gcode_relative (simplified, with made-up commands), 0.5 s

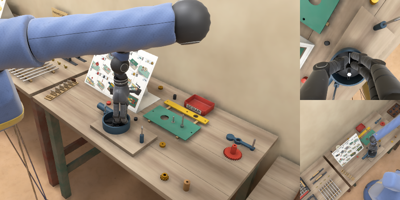R 555 -219 72, 0 -5 -100, -77 -64 3, 4, tips 0 -14 177, 15 12 177, -15 13 178. Base. Camera -59 -1086 889, 55 62 -56, 76 -65 4

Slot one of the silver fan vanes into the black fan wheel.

G91 G1 X-0.2 Y-0.5 Z24.5 A0.0 B0.0 C0.0 S8.4
M100 (thumb) 0.0 -2.3 0.1
M100 (index) 0.0 2.2 -0.1
M100 (middle) 0.0 1.1 0.2
